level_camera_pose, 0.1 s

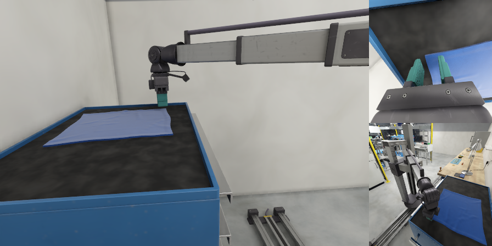R -96 164 844, 1 100 -5, 15 -5 -99, 34. Base. Camera 1156, -1 29 96, 100 4 0
R476541461501600495515495401034 B500500500

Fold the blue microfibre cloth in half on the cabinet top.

R476543461
